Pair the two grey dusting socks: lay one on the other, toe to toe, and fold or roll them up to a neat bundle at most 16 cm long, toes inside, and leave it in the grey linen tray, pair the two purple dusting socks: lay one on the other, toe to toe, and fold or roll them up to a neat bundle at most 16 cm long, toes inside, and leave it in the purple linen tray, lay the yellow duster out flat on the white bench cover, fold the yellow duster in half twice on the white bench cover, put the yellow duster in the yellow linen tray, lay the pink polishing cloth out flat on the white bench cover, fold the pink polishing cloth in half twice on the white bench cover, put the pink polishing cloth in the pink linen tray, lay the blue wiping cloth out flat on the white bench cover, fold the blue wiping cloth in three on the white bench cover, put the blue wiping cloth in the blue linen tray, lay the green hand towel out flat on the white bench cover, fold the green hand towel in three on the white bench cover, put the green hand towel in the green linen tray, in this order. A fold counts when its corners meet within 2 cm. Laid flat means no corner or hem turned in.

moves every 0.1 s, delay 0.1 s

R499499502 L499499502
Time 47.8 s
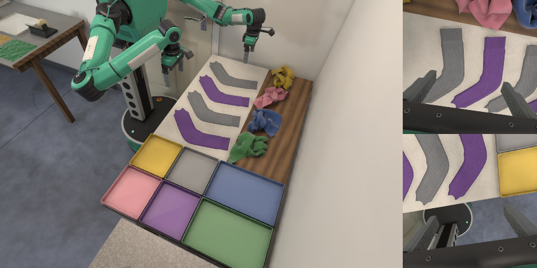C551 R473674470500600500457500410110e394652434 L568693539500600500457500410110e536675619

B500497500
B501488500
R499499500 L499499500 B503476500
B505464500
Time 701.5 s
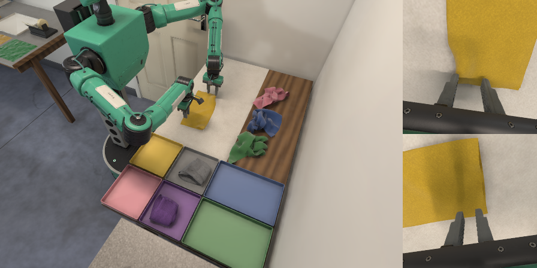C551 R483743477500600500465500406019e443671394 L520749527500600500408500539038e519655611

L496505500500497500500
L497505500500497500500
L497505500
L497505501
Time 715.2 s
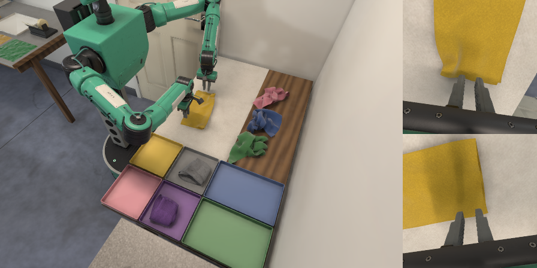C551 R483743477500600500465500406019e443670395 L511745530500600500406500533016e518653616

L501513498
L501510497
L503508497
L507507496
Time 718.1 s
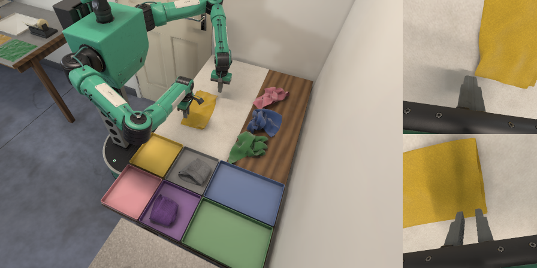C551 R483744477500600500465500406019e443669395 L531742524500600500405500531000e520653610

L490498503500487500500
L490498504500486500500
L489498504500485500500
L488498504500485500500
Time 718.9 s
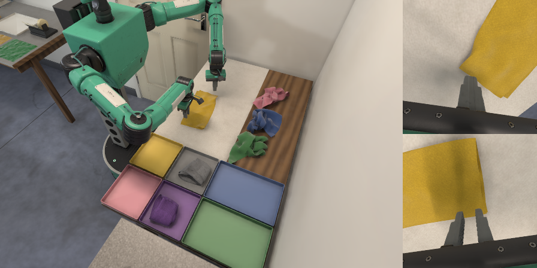C551 R483744477500600500465500406019e443670395 L523741527500600500400500491000e519653614

L487500504501482500500
L487500503501481500500
L486501503500481500500
L486502504500481500500
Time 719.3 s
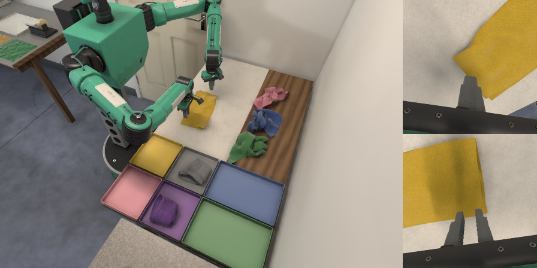C551 R483744477500600500465500406019e443670395 L517742529500600500408500461000e518654616

L487502504500481500500e500501502
L487502503500481500500e499501501
L487503503500481500500e500502501
L487505504500481500500
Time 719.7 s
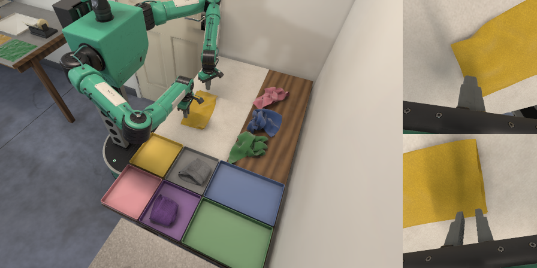C551 R483744477500600500465500406019e443669395 L513743530500600500420500440000e518654616

L489503504500481500500
L488507505500482500500
L489507503500482500500
L490508502500482500500
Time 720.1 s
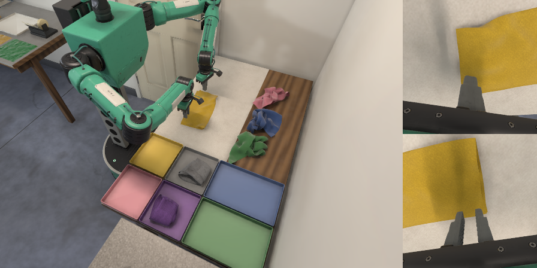C551 R483744477500600500465500406019e443669395 L508746532500600500442500418000e517658618

L491509502500483500500
L491509502500484500500e501505498
L493508501500487500500
L494508501500490500500
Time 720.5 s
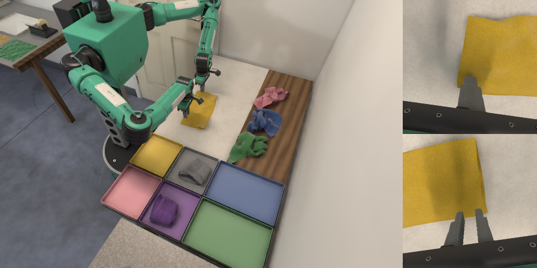C551 R483744477500600500465500406019e443669395 L505750533500600500460500408000e517660618

L495507500500493500500
L495508501
L496507500500499500500
L497505500
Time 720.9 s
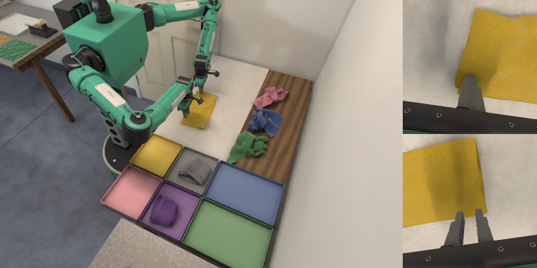C551 R483744477500600500465500406019e443670395 L503754533499600500468500405000e517663617

R501499499 L498502499
R503499498500500500503 L497500500
R507498497 L496500500
R511498496500500499493 L495500501
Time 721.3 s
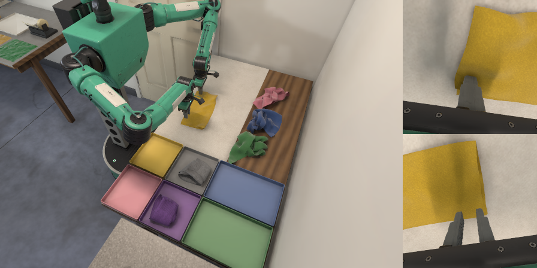C551 R484743476500600500465500406022e443669395 L502754533500600500468500405000e517663617

R514497495 L494499501
R517497494500501500495 L493500501
R519497493 L494500500
R522498492 L495499500
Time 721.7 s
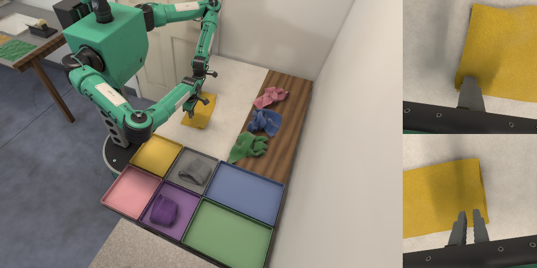C551 R492743474500600500464500407011e444669396 L500754533500600500468500405000e517663617

R523499492 L496499500
R524500493500501499497 L497497501
R525501493500501499506 L498493501
R525502492 L497488500
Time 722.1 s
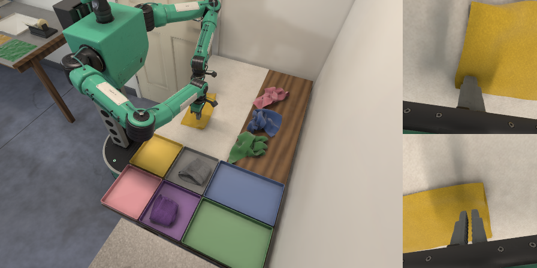C551 R501743471500600500464500407007e446669398 L499754534499600500468500405000e517663617

R523503493500501500500 L493484501
R521505494 L488484502
R518506495 L484489504
R516506496500501499492 L481495505e500498500
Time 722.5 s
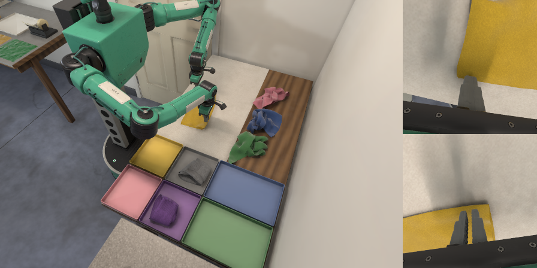C551 R512745468499600500463500407007e449670402 L495748535500600500468500405000e516661619

R513506497 L483500505e500500499
R510505498 L487502503e501501498
R505503498 L492502502
hold
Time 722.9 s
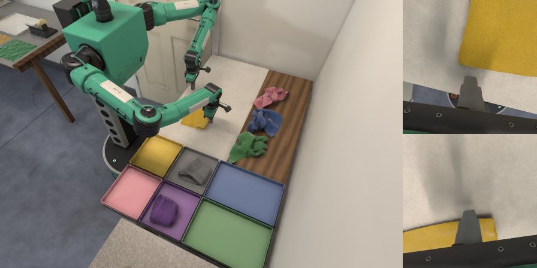C551 R517748467500600500462500407000e451672404 L490749536500600500468500405000e516662619

hold
hold
hold
hold
R499506501500499500500 L499506498
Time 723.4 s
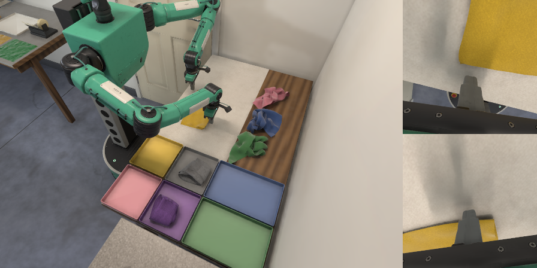C551 R517747467500600500462500407000e451672404 L490748536499600500468500405000e516661619

R500513502500498500500 L499512497
R501517503500498500500 L499515496
R500516504500498500500 L500513495
R496510504 L502508496
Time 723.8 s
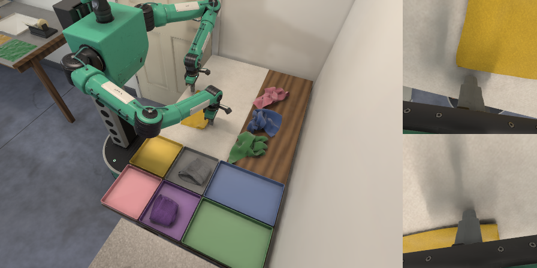C551 R517752468500600500464500407000e451674406 L490753535499600500468500405000e517664617

R493503502 L504502497
R492499500500501500500 L505499499500502499500
R492499499500504500500 L505499500500504499500
R491499498500507500500 L507499502500506500500
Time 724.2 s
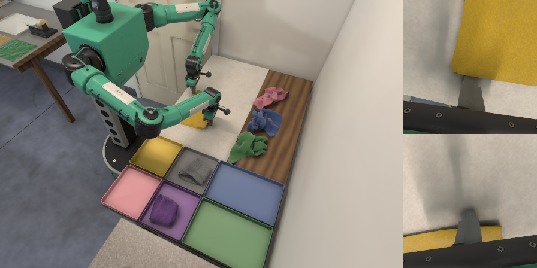C551 R515755469500600500465500407000e451676406 L492755534500600500467500405000e517665616

R489499497500509500500 L509498503500509500500
R486499496500510500500 L511498503500511500500
R484499496500511500500 L512499503500512500500
R483499497500513500500 L514500502500512500500
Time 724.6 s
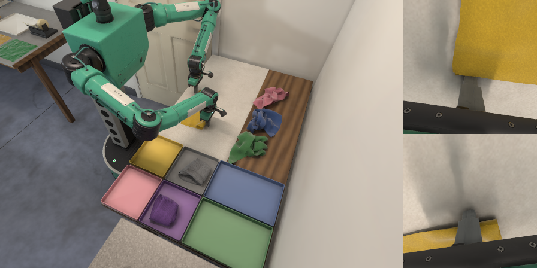C551 R511755468500600500454500411000e449676403 L496755535500600500456500410000e517663618

R483499498500514500500 L515499502500513500500e500492501
R482499499500514500500 L515499502500514499500
R481499501500514500500 L515499501500515499500
R481499502500514500500 L515499499500515500500
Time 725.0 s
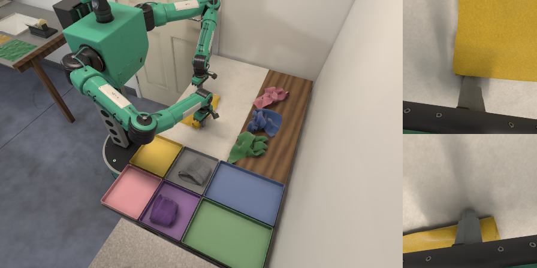C551 R505755467500600500437500422000e446676399 L502755536500600500440500420000e516661620

R482499502500514500500 L516499498500514500500
R482499503500515500500 L516499498500514500500
R482499503500515500500 L515500497500514500500
R482499504500514500500 L515499496500514499500
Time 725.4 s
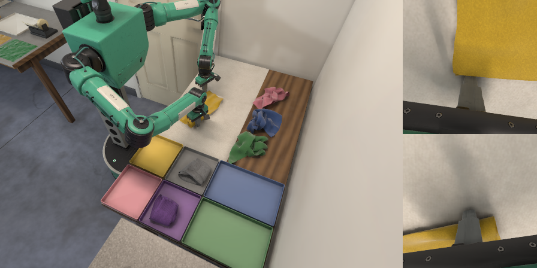C551 R497755468500600500422500437000e443677396 L509755536499600500424500434000e516659620

R482499505500513500500 L515499495500514499500
R485499505500512500500 L514499495500512500500
R488499504500510500500 L511499496500510500500e504496492
R492500502500506500500 L506500498500506499500
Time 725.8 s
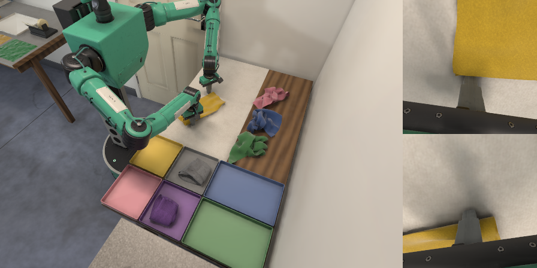C551 R491754470500600500412500453000e441679394 L516755534499600500413500450000e517659618

hold
hold
hold
R496499502500503500500 L502499498500503500500
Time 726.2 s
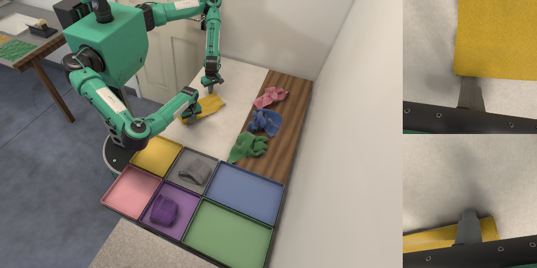C551 R489755471500600500409500458000e440679394 L518755534500600500411500455000e517658617

R493499504500506500500 L505499496500506500500
R490499505500508500500e500500500 L508499495500508500500
R489499504500509500500 L508499495500509500500
R489499505500510500500 L508499495500510500500
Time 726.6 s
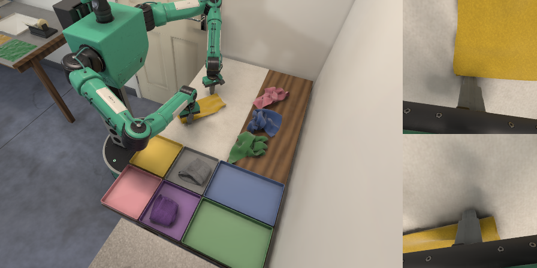C551 R486754473500600500405500468000e440679394 L521755532500600500406500465000e518657615

R489500506500510500500 L508499495500509500500
R490499507500509500500 L508499494500509500500
R490498508500509500500 L508499493500509499500
R490499508500509500500 L507500492500510499500
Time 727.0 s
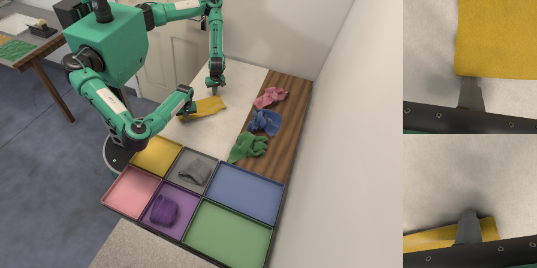C551 R482754475500600500402500480000e440681394 L524755530499600500403499476000e519657613

R490500508500510500500 L508500491500510500500
R490499508500510500500 L508500492500509500500
R491499508500509500500 L508499492500509500500
R492499509500509500500 L508500491500510499500
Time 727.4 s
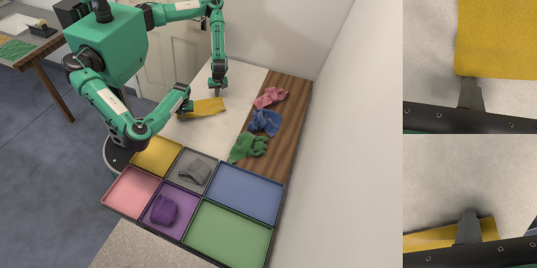C551 R478754478500600499400500494000e440683395 L528755527500600500400500490000e520657610

R492499509501509500500 L506500491500510500500
R492499510501510499500 L506500491499509500500e504498489
R492500509500510499500 L507500491500509500500
R492500509500509500500 L507499491500510499500
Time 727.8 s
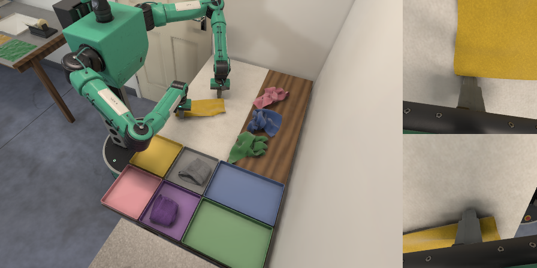C551 R475754482500600500400500508000e441685397 L531755523499600500400499504000e521657606

R492500509500509500500 L505499491500510499500
R494499510500509500500 L505499490500509500500
R494499510500510500500 L504500490500509500500
R494499510500510500500 L504499490500510500500
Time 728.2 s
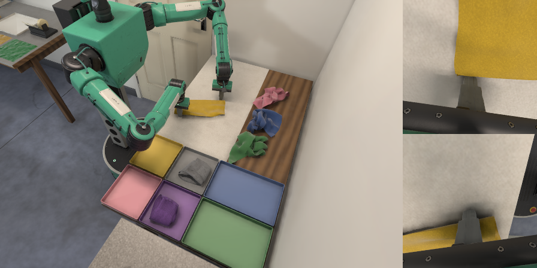C551 R473754486500600500402500521000e442687399 L534755520499600501402499518000e522657602

R494499510500510500500 L504499489499510499500
R495499511500509500500 L504499489499509500500
R495499511500509500500 L503499489500509500500
R495499512500510500500 L503500488500510500500
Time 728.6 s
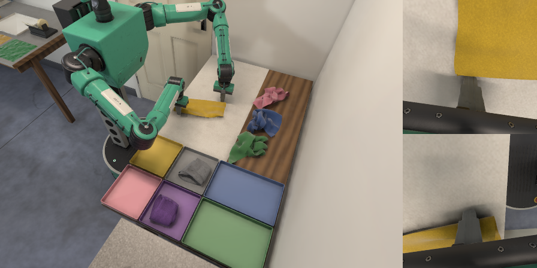C551 R471754491500600500406500535000e443690402 L536755515499600500405500531000e523657598

R496500511500510500500 L502499488500510499500
R497500512500510500500 L502499488500510499500
R497499513500510500500 L502500488500511500500
R497499511500509500500 L502500490500509500500
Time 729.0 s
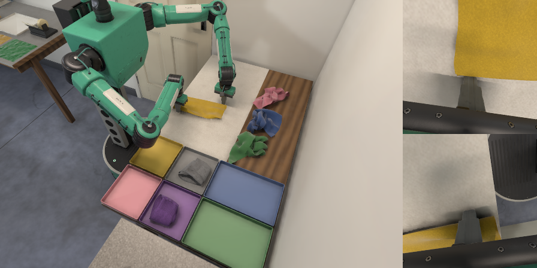C551 R470754496500600500412500548000e445693406 L537755510500600500411500545000e524658593

R497500508500506500500 L501500493500506500500
R498500503500503499500 Le501499494
L499500498
hold
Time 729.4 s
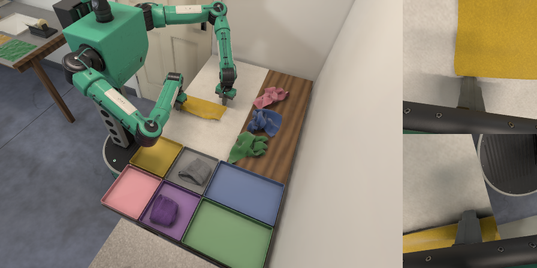C551 R469755499500600500416500555000e447695409 L538755508500600500415499552000e525658590

hold
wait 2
R497499495500499500500 L501499502
R495498490500498500500 L503498505
R493495488500497500500 L506496507
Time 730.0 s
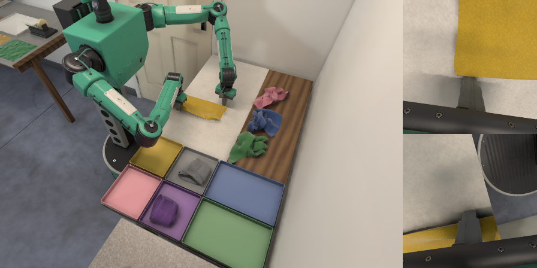C551 R469754498500600500416500554000e446695408 L538755508500600500415500552000e525658590

R491491489500497500514 L506494506500501499500
R491486491500497500508 L507492503500504499500
R492482494500496500515e500487492 L507491500500508500500
R494480498500495500500e503486496 L507491498500512500500
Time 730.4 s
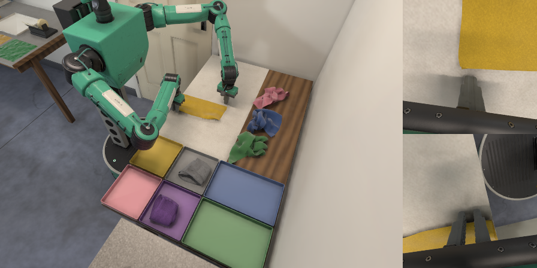C551 R466751493500600500414500551006e444692404 L541753510500600500416500554000e524657593

R495480502500496500521e504488499 L507491497500514500514
R496481504500497500500 L506491494500516500507
R496483504500497500516 L505492491500518500510
R497486504500497500500 L503492489500519500500
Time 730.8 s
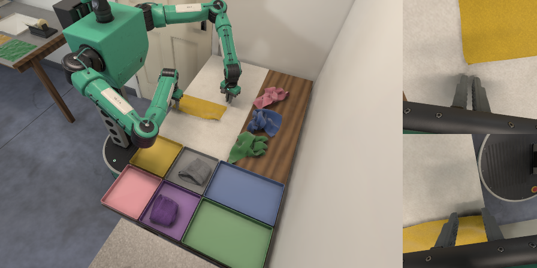C551 R464743494500600500411500546039e445687403 L544750509500600500428500569004e524656592

R498489504500498500500 L503493489500519500512
R499494503 L502494488500519500500e501498488
L501495487500520500506e501498487
L501495486500520499500e501499486
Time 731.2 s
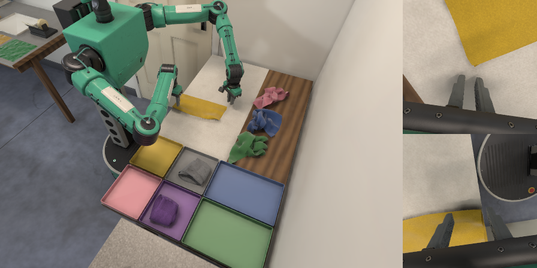C551 R464739495500600500410500543055e447685404 L546747505499600500450500587017e525655588

L500496486500520499506
R498499500 L498497486500519500500
L498498487500519500506
L496500488500519500500
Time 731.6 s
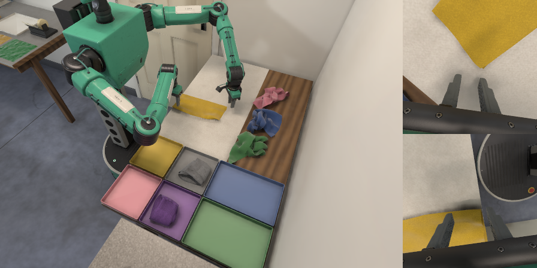C551 R463739495500600500410500543055e447685404 L546746498500600500480500598035e525656581

L495501488500518500506
L495502488500517500500
L495502487499517500507e500502486
L494502488499517500500
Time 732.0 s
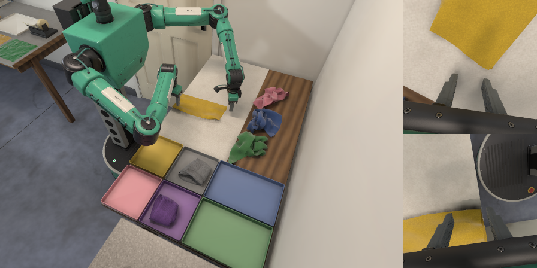C551 R463739495500600500410500543055e447685404 L545747494500600500503500600041e525657578

L495501489500516499506
L494502491500515499500
L495502491500515500506
L494503492500514500500
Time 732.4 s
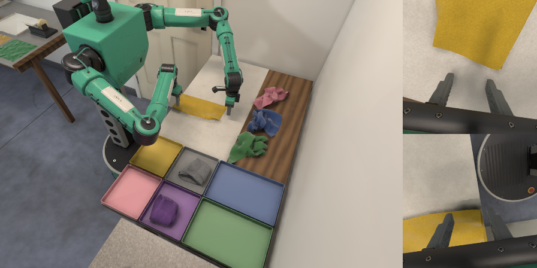C551 R463739495500600500410500543055e447685404 L543748489500600500529500596060e525658573

L494503493500512500500
L495501496500508500500
hold
hold
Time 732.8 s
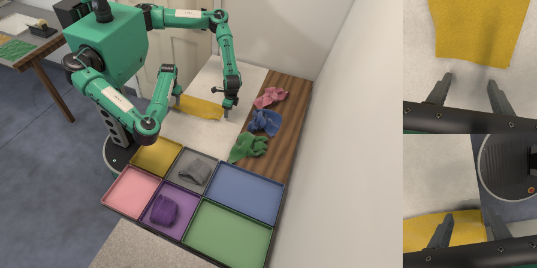C551 R463739495500600500410500543055e447685404 L541749486500600500543500590060e525659571

hold
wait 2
R500500500
hold
hold
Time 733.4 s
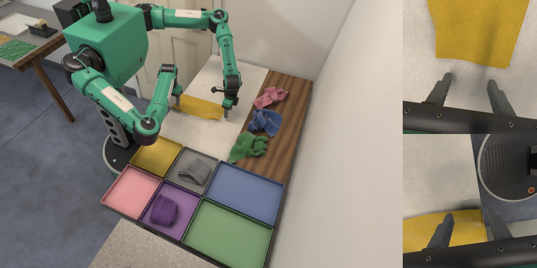C551 R464739495500600500410500543055e447685404 L541749486500600500543500590060e525659571

hold
L498505500
L497511500
L494514501
L493511501e500505497
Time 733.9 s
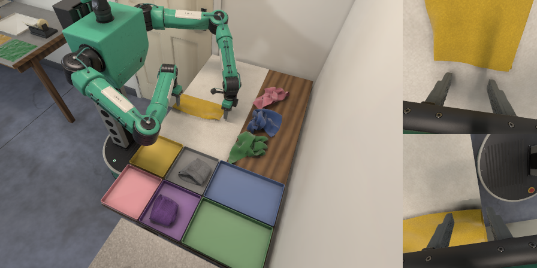C551 R464739495500600500410500543055e447685404 L540752486500600500543500590060e525661571

Re500500499 L492507502e500502498
L492501502
L491500503
L491500504
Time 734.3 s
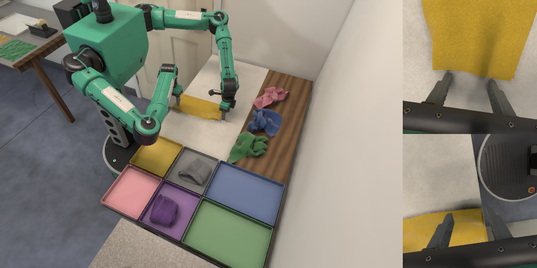C551 R464739495500600500410500543055e448685404 L538755487500600500543500590060e525661571

R499499500 L491499504
L491499504
L490499504
L490499504
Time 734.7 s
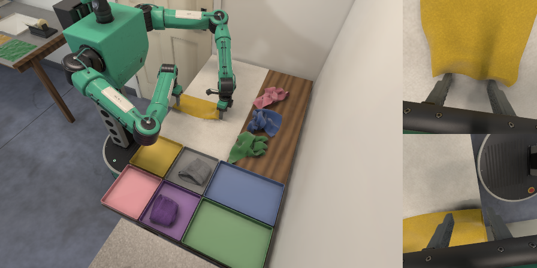C551 R464739495500600500410500543055e447685404 L534755488500600500543500590060e525661573

L490499504
L492500503
L495499501
hold
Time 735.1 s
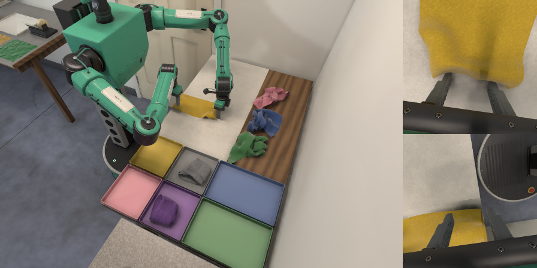C551 R464739495500600500410500543055e447685404 L531755490500600500543500590060e525661574

hold
hold
R502503502500499500484 L505498498
R504508503500499500468 L511496496
R507512503 L516491496e500496494
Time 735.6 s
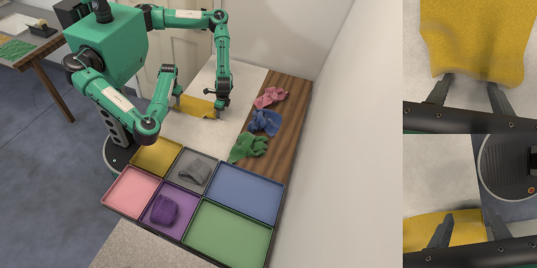C551 R464739496500600500410500543047e448685405 L531755489500600500543500590060e525661574

R508514503500500500483 L518486497500499500500
R508516504 L517479499500492500500
R507518505500500500492 L514475502500485500500
R505519504 L511473505500482499500
